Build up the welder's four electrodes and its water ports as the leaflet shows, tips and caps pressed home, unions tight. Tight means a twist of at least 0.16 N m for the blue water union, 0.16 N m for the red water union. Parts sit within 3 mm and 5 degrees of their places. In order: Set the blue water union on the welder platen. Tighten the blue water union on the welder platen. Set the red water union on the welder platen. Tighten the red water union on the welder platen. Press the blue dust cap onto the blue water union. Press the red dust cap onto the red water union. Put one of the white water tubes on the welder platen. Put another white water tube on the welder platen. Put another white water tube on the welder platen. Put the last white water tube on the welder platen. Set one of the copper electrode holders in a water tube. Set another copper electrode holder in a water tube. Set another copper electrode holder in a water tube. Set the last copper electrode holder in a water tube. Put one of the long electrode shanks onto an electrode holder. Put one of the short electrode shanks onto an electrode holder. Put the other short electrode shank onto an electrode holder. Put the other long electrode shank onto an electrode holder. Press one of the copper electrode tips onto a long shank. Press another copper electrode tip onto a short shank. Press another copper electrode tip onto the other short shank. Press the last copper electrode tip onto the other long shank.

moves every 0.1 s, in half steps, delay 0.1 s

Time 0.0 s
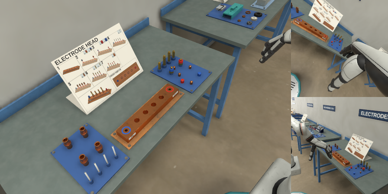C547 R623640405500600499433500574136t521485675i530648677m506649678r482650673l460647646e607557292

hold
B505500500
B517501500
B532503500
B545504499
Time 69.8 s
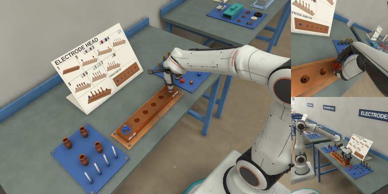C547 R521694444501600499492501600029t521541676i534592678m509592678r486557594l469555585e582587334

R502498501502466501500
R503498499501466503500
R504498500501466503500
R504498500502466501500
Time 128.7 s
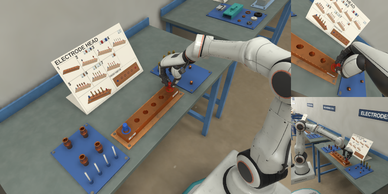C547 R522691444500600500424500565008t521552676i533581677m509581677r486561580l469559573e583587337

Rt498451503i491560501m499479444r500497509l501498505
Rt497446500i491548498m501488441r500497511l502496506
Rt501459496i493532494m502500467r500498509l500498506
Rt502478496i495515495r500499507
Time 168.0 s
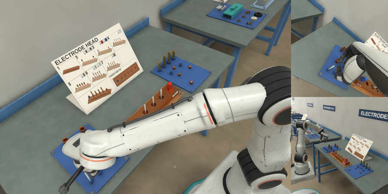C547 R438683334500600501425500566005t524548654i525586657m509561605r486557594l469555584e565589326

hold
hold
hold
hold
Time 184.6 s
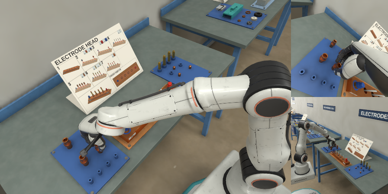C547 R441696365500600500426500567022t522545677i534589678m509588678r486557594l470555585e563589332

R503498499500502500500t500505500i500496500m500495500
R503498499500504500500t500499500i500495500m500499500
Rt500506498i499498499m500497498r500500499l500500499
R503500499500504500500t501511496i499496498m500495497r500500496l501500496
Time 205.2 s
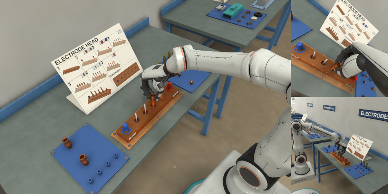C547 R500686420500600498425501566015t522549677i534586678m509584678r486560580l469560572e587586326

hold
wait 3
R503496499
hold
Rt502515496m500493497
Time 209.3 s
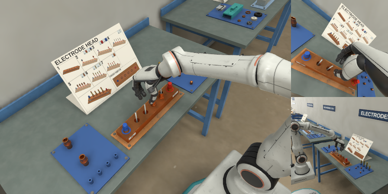C547 R491680411499600501427499568032t521540677i534593678m509593678r486558591l469556581e591587323

R428498430497498501500r500499502
R425498428
R424500429r500499501l501499501
R426500430499498502500
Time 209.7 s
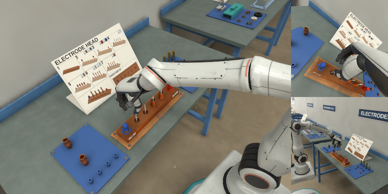C547 R474679395500600501426499568032t522540677i534593678m509593678r486557593l469556584e589586327

R428502430497496501500
R428502430
R427502431
R426504430
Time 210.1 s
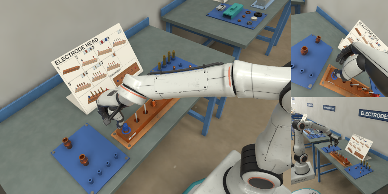C547 R458680380501600501426500567032t522540677i534593678m509593678r486557594l470555585e580586330

R427506429499498502500
R428506430
R429508432
R431514434496498502500
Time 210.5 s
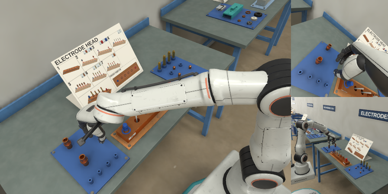C547 R442681364501600501425500566032t522540677i534593678m509593678r486557594l470555585e568588331

R438518440
R459524460
R483526482
R498516496
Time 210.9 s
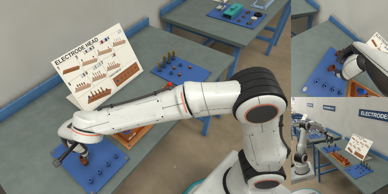C547 R429686352501600500425501566032t522540677i534593678m509593678r486557594l470555585e556591330

R501504498
hold
hold
hold
hold
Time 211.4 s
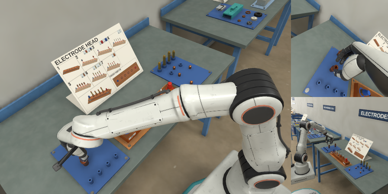C547 R428688351500600500425500566032t522540677i534593678m509593678r486557594l470555585e555592330

R503498502
hold
R504498500
R504498500
hold
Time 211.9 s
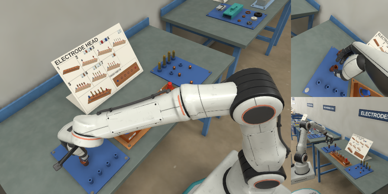C547 R428688351500600500425500566032t522540677i534593678m509593678r486557594l470555585e555592330

hold
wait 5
R504510500
R504522500
R502530501
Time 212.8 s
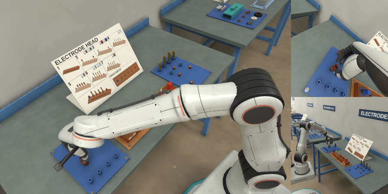C547 R428690351500600500425500566032t522540677i534593678m509593678r486557594l470555585e555592330

R502528501
R503520502
R503512499
R503504499
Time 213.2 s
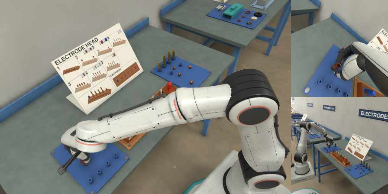C547 R428695351500600500425500566032t522540677i534593678m509593678r486557594l470555585e553592330

hold
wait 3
Rt500505500i500494500m500494500
R502498501500502500500
R502498501500504500500i500493500m500494500
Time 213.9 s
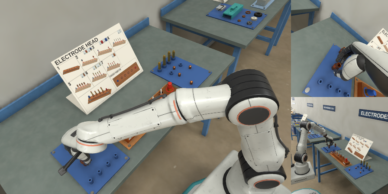C547 R428696351500600500425500566031t522540677i534592678m509592678r486557594l470555585e553592330

Rt500504500i500493500m500494500
R503498499500502500500t500504500i500494500m500494500
R503498499500504500500i499498499m500494499
Rt500503499i499497499m500498499r500500499
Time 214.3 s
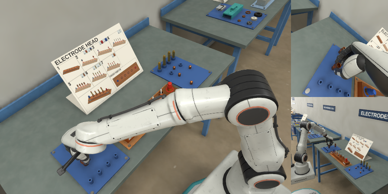C547 R428696351500600500426500567018t522545677i534584679m509584679r486557594l470555585e553593330

R503500499500502500500t500509497i499495498m500497498r500501497l500501497
R503500499500504500500t501513496i499493498m500495497r500500496l501500496
R503494499t501510497i499494498m500496497r500500496l501501496
R504474500t501510497i499493498m499494497r500500496l501501496
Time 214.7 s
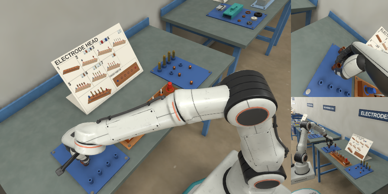C547 R428696351500600500428500569016t521546676i534583678m509584678r486557592l470556582e552593329

R507448504m499494498r500500496l501501496
R520422517t501512497i498492498r500500496
R535408531t501513497m500494498r500501496l500501497
R551414546500498500500t501515496i498491497m500494497r499501496l500501497
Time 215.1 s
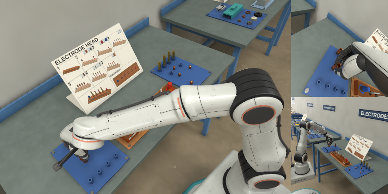C547 R430687353500600500428500570015t522546676i534583678m508583678r486557587l470557578e557591330

R562428555r499501496l500501497
R570442562501498498500r499501496l500501497
R572452566501498498500
R576460568500498500500
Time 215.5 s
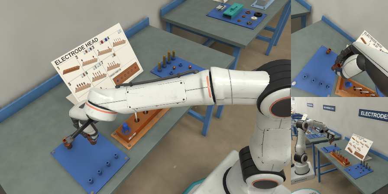C547 R442671364500600500427500569015t521547676i534583678m509583678r486558582l470558574e571587330

R579466570500498500500t502515496r500502499l500501499
R579474570501498498500
R580478573
R580480573501498498500r499502499
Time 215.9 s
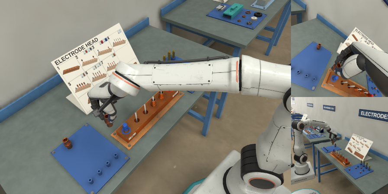C547 R458664379499600500426500567015t521547676i534583678m509583678r486559580l469559572e584586329

R581484574
R581490571
R580492573501498498500
R576496571
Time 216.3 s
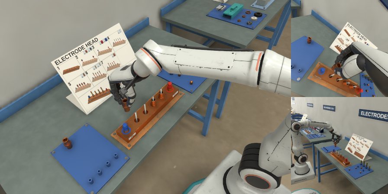C547 R475661395499600499425500566015t521547676i534583678m509583678r485561579l469560572e592587324

R570502565
R551512546
R529520525
R511514509
